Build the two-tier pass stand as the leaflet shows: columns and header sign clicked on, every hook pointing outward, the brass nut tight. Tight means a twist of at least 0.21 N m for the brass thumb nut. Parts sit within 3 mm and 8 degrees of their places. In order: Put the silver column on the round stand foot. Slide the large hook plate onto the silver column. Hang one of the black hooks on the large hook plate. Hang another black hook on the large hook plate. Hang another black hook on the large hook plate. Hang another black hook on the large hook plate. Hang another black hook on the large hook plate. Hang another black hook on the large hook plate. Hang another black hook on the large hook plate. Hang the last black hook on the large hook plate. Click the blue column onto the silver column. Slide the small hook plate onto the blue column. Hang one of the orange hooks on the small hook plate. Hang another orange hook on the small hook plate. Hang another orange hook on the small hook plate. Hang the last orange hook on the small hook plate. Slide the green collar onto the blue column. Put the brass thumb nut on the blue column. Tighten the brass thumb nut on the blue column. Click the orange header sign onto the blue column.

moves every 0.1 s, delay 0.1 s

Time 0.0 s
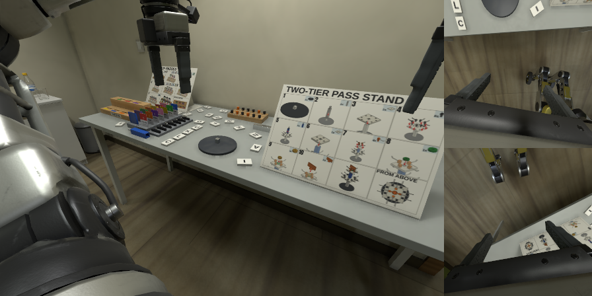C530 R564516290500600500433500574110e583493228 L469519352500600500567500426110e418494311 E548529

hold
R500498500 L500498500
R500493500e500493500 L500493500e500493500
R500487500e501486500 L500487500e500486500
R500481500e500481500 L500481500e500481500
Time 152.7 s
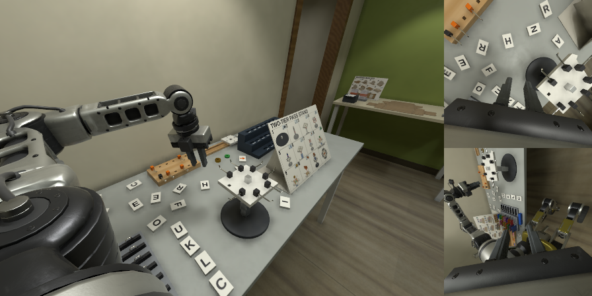C530 R564537252441571539559571461036e604513161 L477580367516598514596488477026e409535321 E548529

L453502534494477501500e497502498
L455505533494477502500e501502501
L458514531494476502500
L461525529495476503500
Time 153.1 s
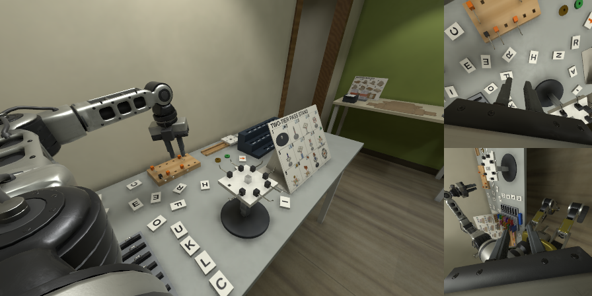C530 R564537252441571539559571461036e604513161 L457581382511599509599488513026e408535319 E548529

L464533526496477503500
L466539525496477503500
L467541524496476503500
L468541523496477504500
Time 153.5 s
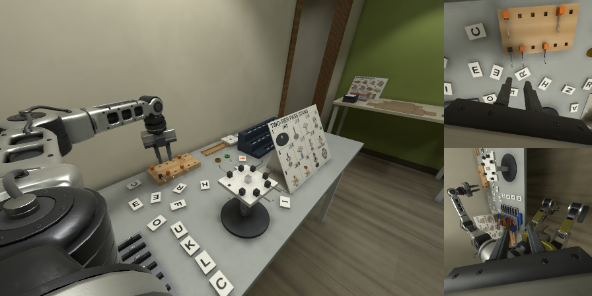C530 R564537252441571539559571461036e603513161 L441596393505600504588494547026e411536323 E548529

L474539519497482503500
L481535515499487502500
L489526508500492502500
L496517503
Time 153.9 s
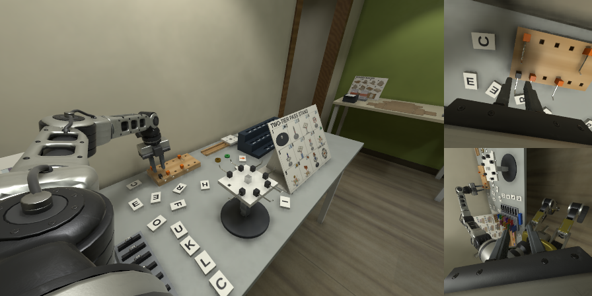C530 R564537252441571539559571461036e603513160 L430612400501600500574499568026e420539330 E548529

L500508501
hold
L501500500500500500500
L500500500
hold
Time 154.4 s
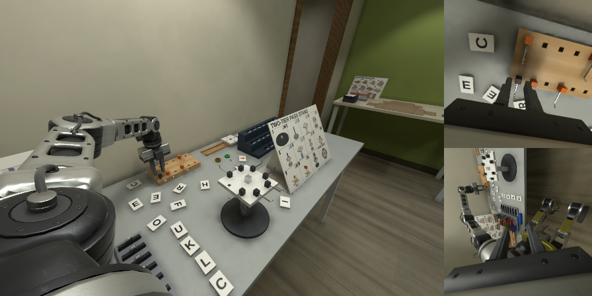C530 R564537252441571539559571461036e603513161 L430615401500600500573500569026e422540331 E548529

hold
hold
hold
L501500500
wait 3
L500503500
L501507500
L501511500
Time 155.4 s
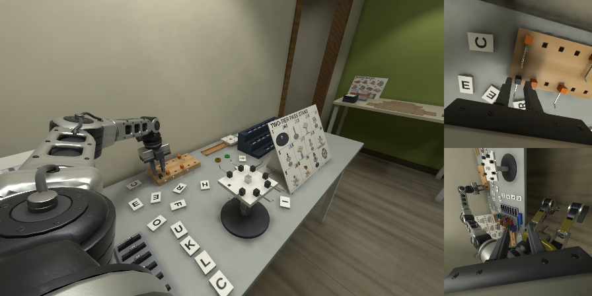C530 R564537252441571539559571461036e603513161 L430616401500600500573500569026e422540331 E548529

L500512501
L500511501
L501508500
L500504500
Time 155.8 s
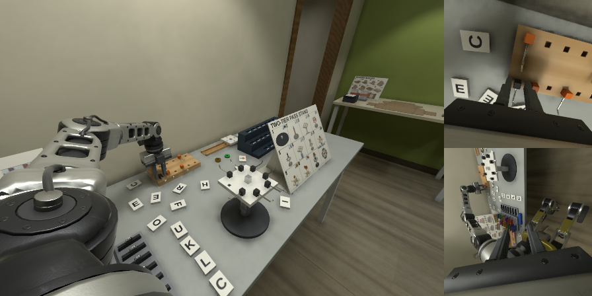C530 R564537252441571539559571461036e603513161 L431620401500600500573500569026e424542332 E548529

hold
hold
L500500500500499500474
hold
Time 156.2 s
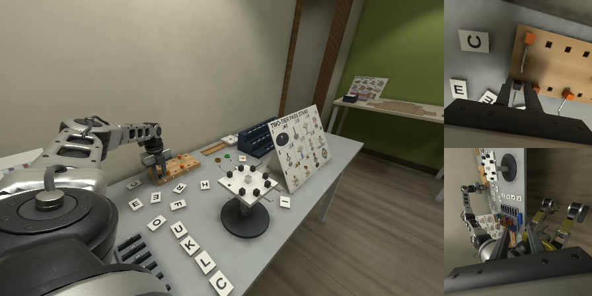C530 R564537252441571539559571461036e603513161 L430621401500600500573500569023e424542333 E548529

L500500500500500500500
hold
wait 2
L500494500
L500487500
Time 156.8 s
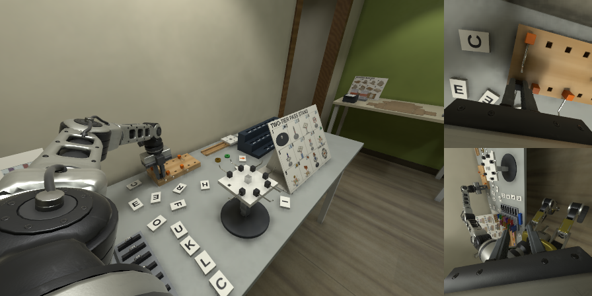C530 R564537252441571539559571461036e603513161 L430621401500600500572500569013e424542333 E548529

L502477499500502500500
L506468496500505500500
L513461491500511500500
L520458486500517500500
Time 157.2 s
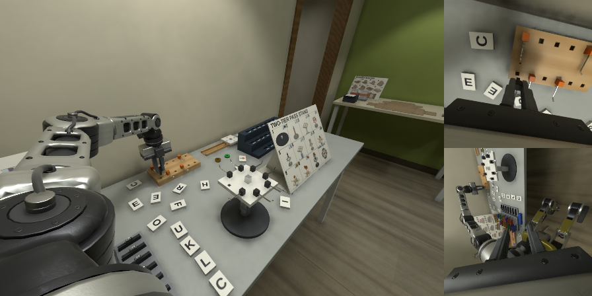C530 R564537252441571539559571461036e603513161 L432609399500600500576500565013e421539330 E548529

L525456483500522500500
L527455481499524500500
L528456480499525500500
L529458480499525500500
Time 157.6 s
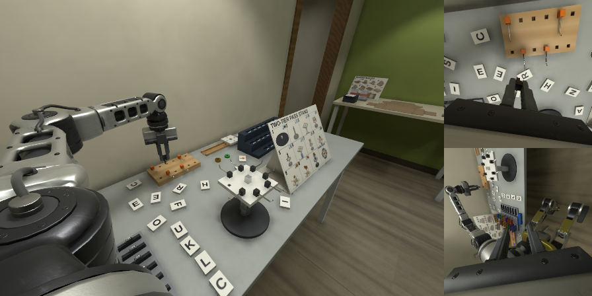C530 R564537252441571539559571461036e603513161 L443590392500600501593500537013e414536326 E548529

L533465478499525500500
L537475475499525500500
L542486472499525500500
L545495469499525500500
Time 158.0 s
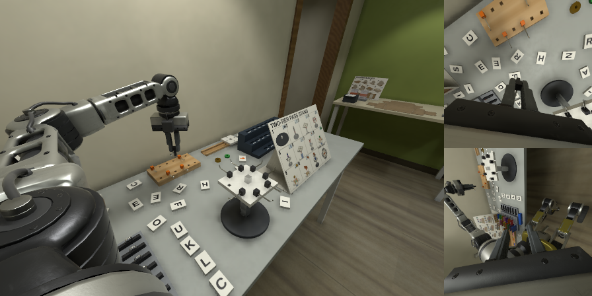C530 R564537252441571539559571461036e603513161 L458576382500600501600500500013e414535326 E548529

L546499468499525500500
L546500468499525499500
L547500468500525499500e515499511
Re499498499 L547501468500525500500e519497513
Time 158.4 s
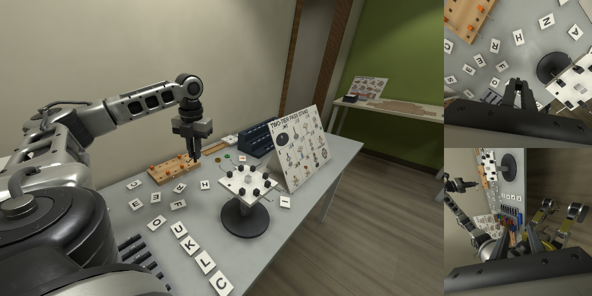C530 R564537252441571539559571461036e603513161 L478576369500600500593500463013e418536329 E548529

L546501468499524500500
L544501470499523499500
L536507475500519499500
L526511482500514500500
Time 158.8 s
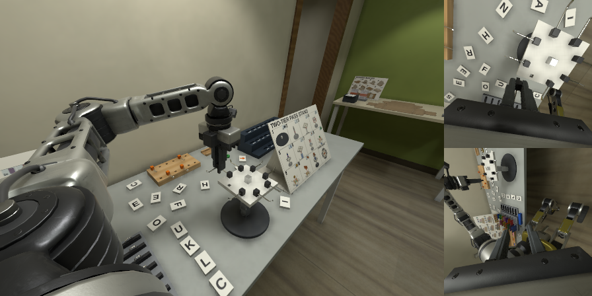C530 R564537252441571539559571461036e603513160 L497577355500600500574500433013e428535335 E548529

L514512490500508500500
L506510496
L501506499
hold
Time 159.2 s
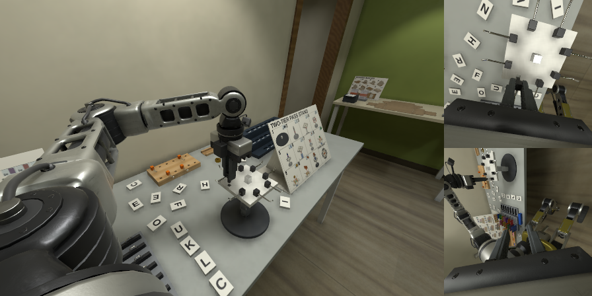C530 R564537252441571539559571461036e603513160 L503581351500600500567500426013e433536337 E548529

hold
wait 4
L500501500
L500502500499499500500
L500505500
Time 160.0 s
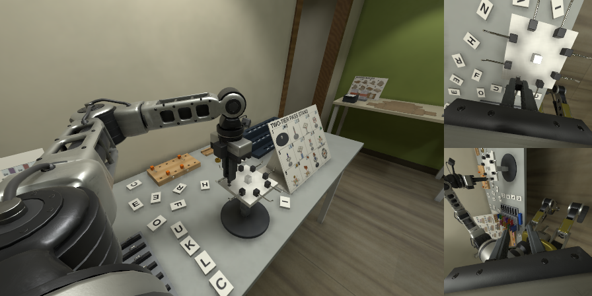C530 R564537252441571539559571461036e603513160 L503582352500600500567500426013e432536337 E548529

L501507500500500500500
L500508500
L500507500
L500504500
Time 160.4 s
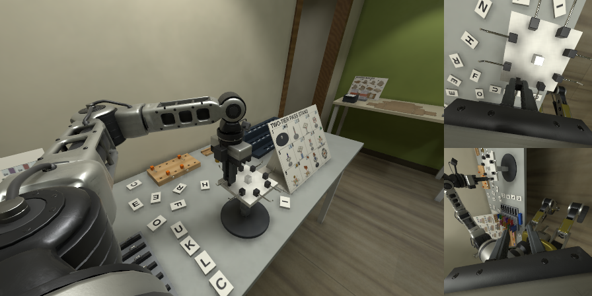C530 R564537252441571539559571461036e603513160 L503584352500600500567500426013e432536337 E548529

hold
hold
L500500500
L500501500
L500505500
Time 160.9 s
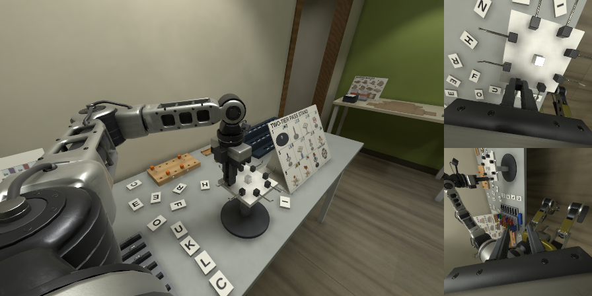C530 R564537252441571539559571461036e603513160 L503585352500600500567500426013e432537337 E548529

L500509500
L500508500
L500505500
hold
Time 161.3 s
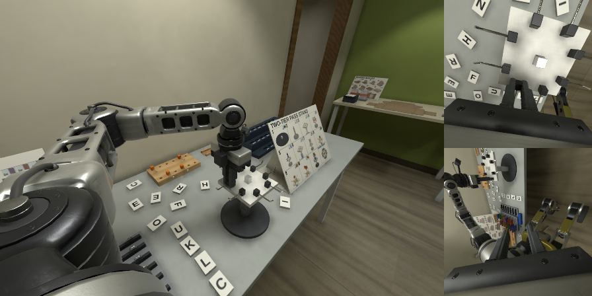C530 R564537252441571539559571461036e603513160 L503588352500600500567500426013e432537337 E548529

hold
hold
L500501500500500500514
L500501500500500500513
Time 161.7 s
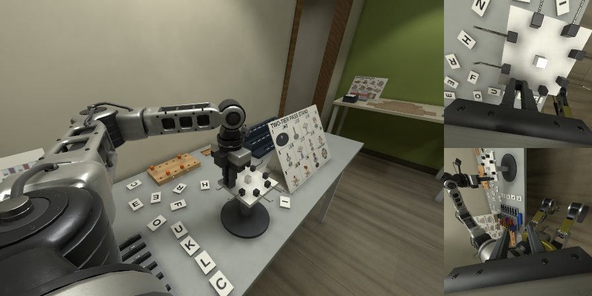C530 R564537252441571539559571461036e603513160 L503588352500600500567500426014e432537337 E548529

hold
hold
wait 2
L500494500
L501487499500501500500
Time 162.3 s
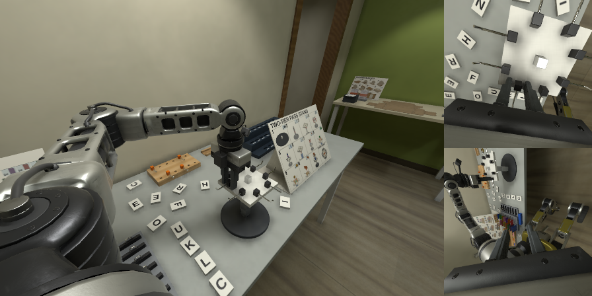C530 R564537252441571539559571461036e603513160 L503589352500600500567500426026e432537337 E548529

L505481493498505500500
L510477484496511500500
L516477471493519500500e516493506
L520481459490527500500e522492507
